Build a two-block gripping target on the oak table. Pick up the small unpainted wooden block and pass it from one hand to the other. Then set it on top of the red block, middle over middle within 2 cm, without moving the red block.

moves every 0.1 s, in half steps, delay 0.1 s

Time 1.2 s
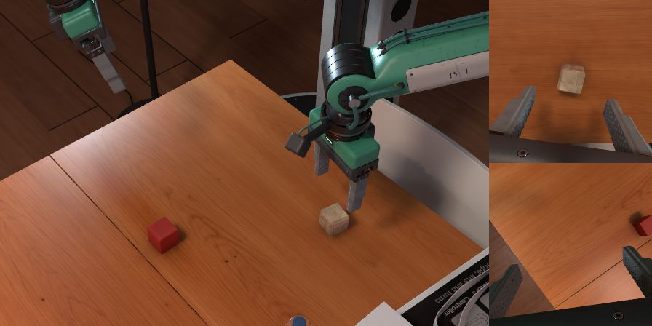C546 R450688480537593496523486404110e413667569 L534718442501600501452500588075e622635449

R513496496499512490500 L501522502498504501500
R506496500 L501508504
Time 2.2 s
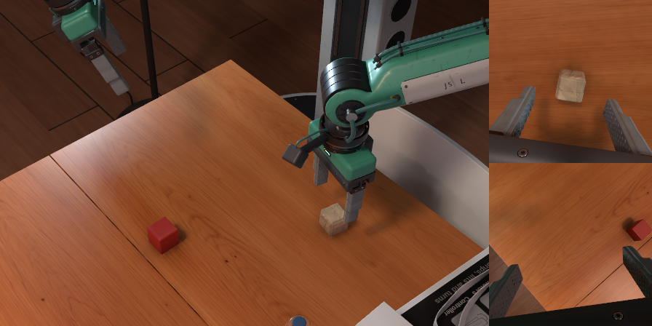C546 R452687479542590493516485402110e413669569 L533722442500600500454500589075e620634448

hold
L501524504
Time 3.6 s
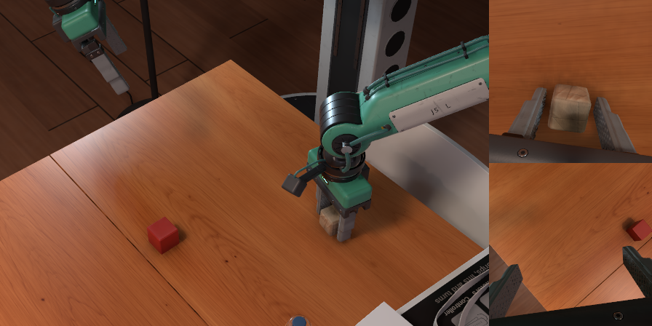C546 R452687479542590493516485402110e413669569 L534738443500600500455500589042e613634444

L501498502500500500464
hold
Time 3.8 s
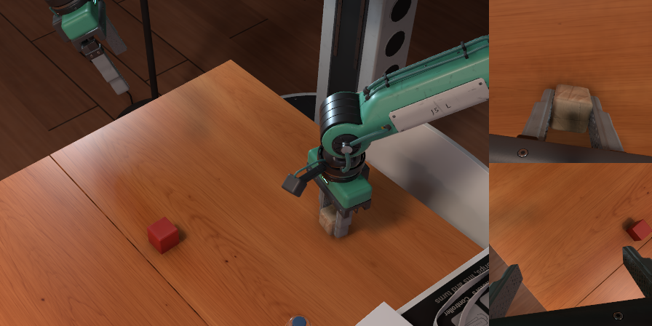C546 R452687479542590493516485402110e413669569 L534738443500600500455500589036e613634444

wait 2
R510496497500506494500 L499474503
R520492489502514487500 L495448504
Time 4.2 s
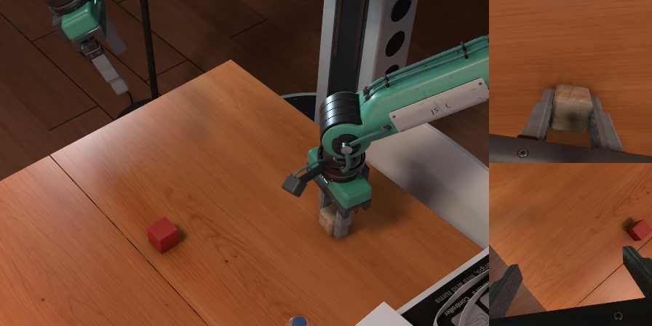C546 R452687479543590493515485402110e413669569 L534737443500600500455500589036e613634444

R530490482503520482500 L480420511501492504500e518494511
R538490475502524479465 L463402516506484506500
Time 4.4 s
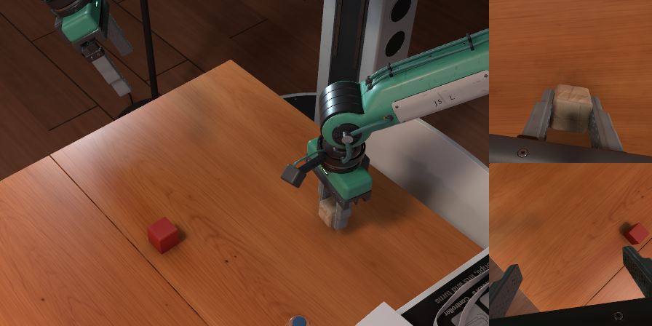C546 R455686477547588491508486401110e414670568 L533731443500600500454500589036e616634445

R541494472501526477500 L442400523509476510500
R541494472501528477500 L424412526512470511500
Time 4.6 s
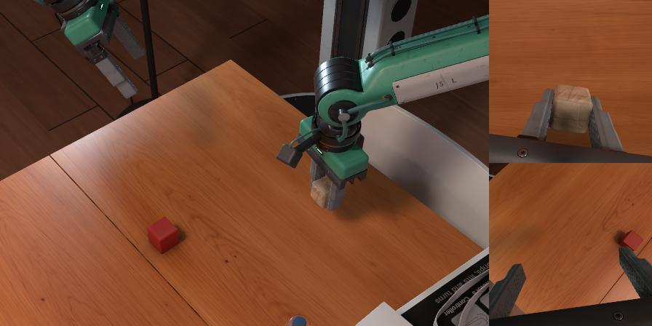C546 R459686474553584487498486401091e415672567 L528720444497600503448496585036e617633447

R541498472503528476500 L410426529512468513500
R542502474503528476500 L401438532513468515500
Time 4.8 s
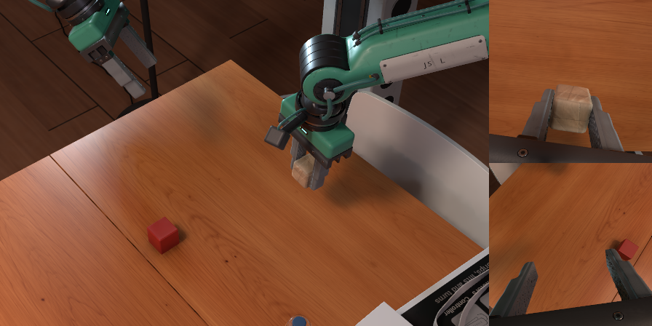C546 R463685470559579482487488402075e417675566 L520712447492599506439490578036e613627446

R542506474501526477500 L395450534513468515500
R541506476501526477500 L393458534513468515500
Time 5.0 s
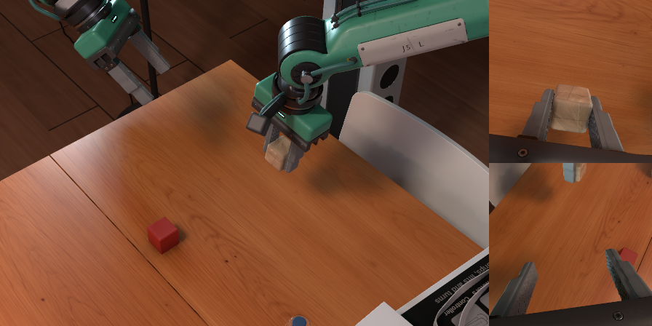C546 R468686467563574477476491403075e418679565 L509706450487599510431484570036e606621445

R538510480500528475500 L401468532513468515500
R530510482501526477500e507536510 L414476527513470515500
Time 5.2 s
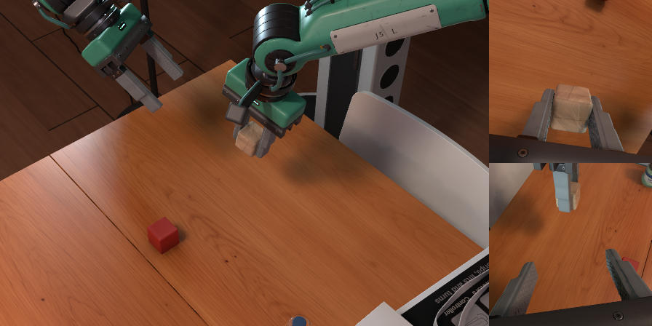C546 R472687465567568472466494406075e420683565 L498702453481597512424477561036e598615445

R522508489502520480500 L437484518510474512500
R515504493502516487500 L458490513507480508500
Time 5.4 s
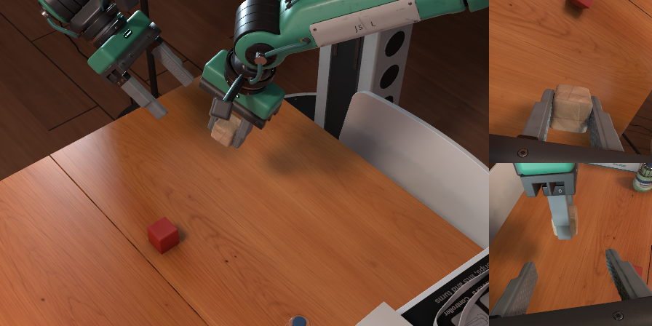C546 R475688463570563466458498409075e421687566 L490700456475596514419471551036e591613444

L479496507504490505500
R503498501499502498500 L493498504
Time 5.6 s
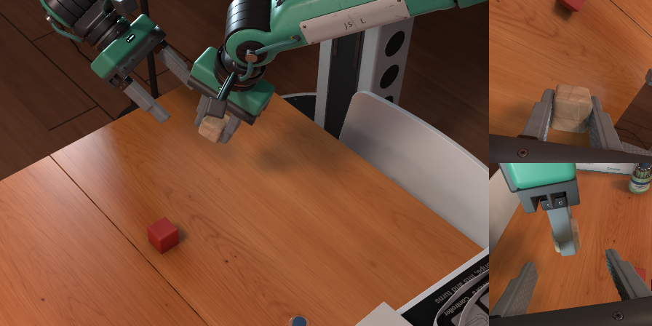C546 R476689462570560463453500412075e421689567 L486699457472595515417468545036e588611444

R501498502
hold
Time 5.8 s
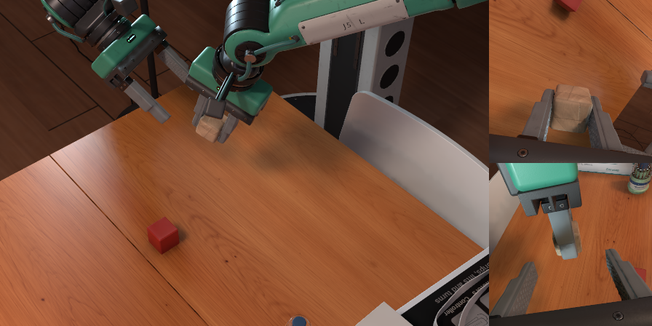C546 R476689462571560463453500412075e421689568 L486699457471595515417468545036e587611444

hold
hold
R525508492498502501500
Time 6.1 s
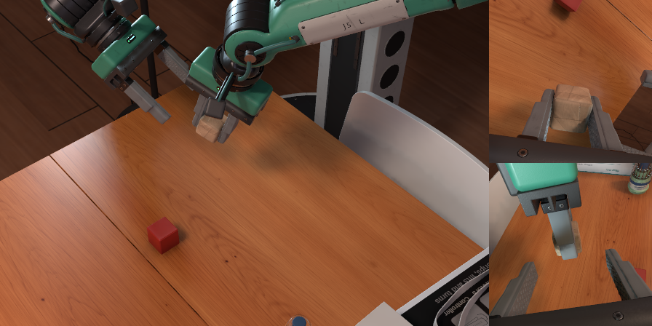C546 R476689462571560463453500412075e421690568 L486699457471595515417468545036e587611444

R547518483
R558526477
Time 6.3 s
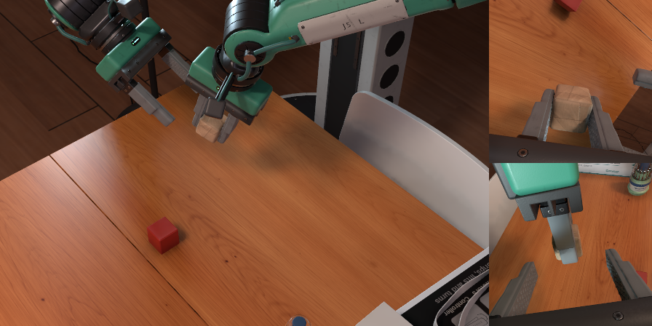C546 R479690460570560462452500412075e422690567 L486699457472595515417468545036e587611444

R552528477
R537526484
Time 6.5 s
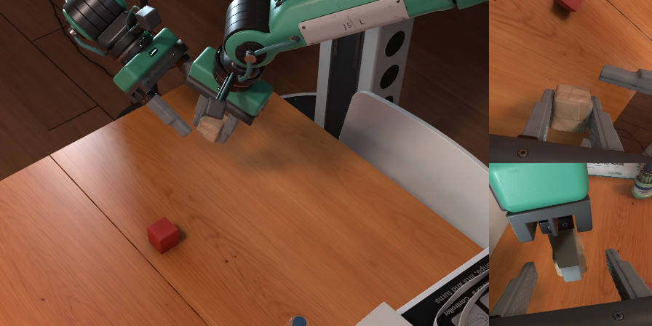C546 R485693457570560462452500412075e425691564 L486699457472595515417468545036e587611444

R522516491
R508506498
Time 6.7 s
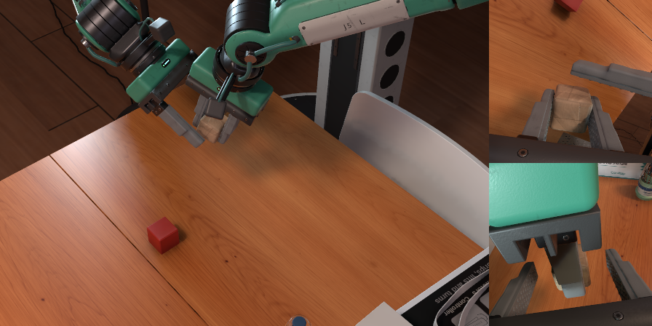C546 R489696456570560462452500412075e428693562 L486699457472595515417468545036e587611444

hold
hold
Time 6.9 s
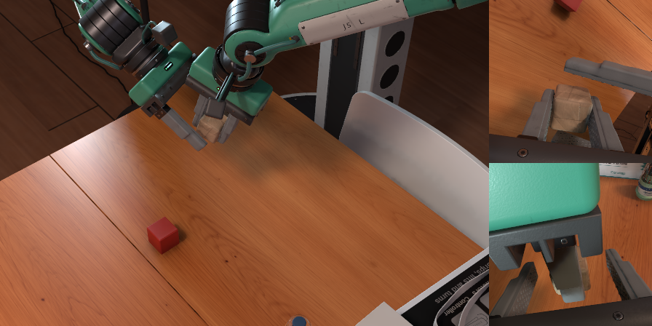C546 R489696455570560462452500412075e428693562 L486699457472595515417468545036e587611444

R501498502498500501460
R501498502498500501460
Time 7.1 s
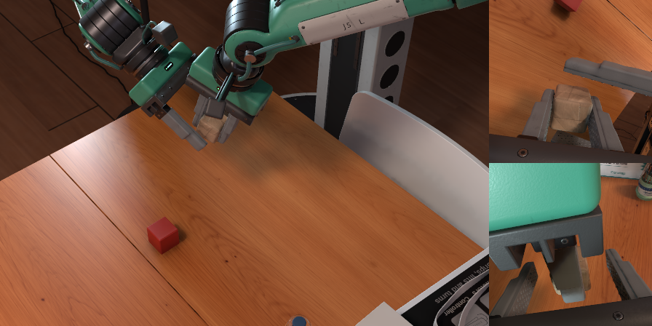C546 R489696455570560462452500412075e428693562 L486699457472595515417468545036e587611444

R501498504500500500460
R501498504500500500460
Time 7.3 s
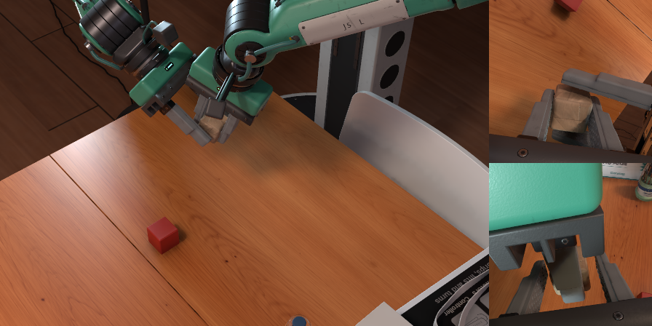C546 R489696455570560461452499412041e428693562 L486699457472595515417468545036e587611444

R501498502500500500464
hold
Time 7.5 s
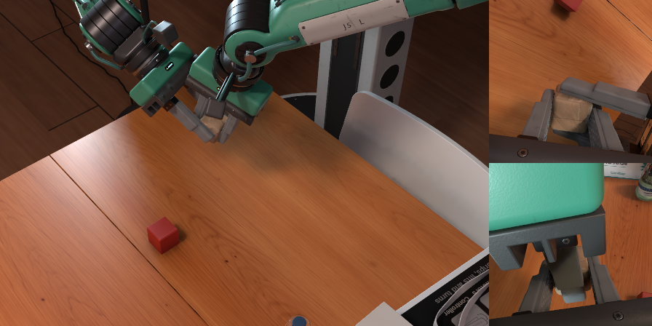C546 R490696455570560461452499412035e428693562 L486699457472595515417468545036e587611444

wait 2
L501496504500500500523
hold
